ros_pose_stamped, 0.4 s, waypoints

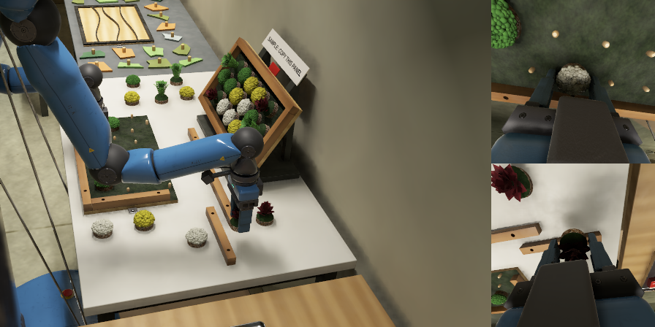R 514 -332 88, 0 0 -100, 0 -100 0, 52. L 213 189 29, 0 0 -100, 0 -100 0, 61. Base. Camera 99 -1417 1027, 30 78 -55, 95 -31 8
right_pose: {position: {x: 0.5140, y: -0.3317, z: 0.0881}, orientation: {x: 1.000, y: 0.001, z: -0.001, w: 0.000}}
right_gripper: {position: 0.0524}
left_pose: {position: {x: 0.2133, y: 0.1894, z: 0.0295}, orientation: {x: -1.000, y: 0.000, z: 0.000, w: 0.000}}
left_gripper: {position: 0.0610}
base: {forward: 0.0000, left: 0.0000, turn_left: 0.000}

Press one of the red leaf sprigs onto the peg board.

right_pose: {position: {x: 0.5020, y: -0.3104, z: 0.0897}, orientation: {x: 1.000, y: 0.001, z: 0.000, w: 0.000}}
right_gripper: {position: 0.0401}
left_pose: {position: {x: 0.2183, y: 0.1932, z: 0.0503}, orientation: {x: -1.000, y: 0.001, z: -0.001, w: 0.001}}
base: {forward: 0.0002, left: 0.0000, turn_left: 0.000}
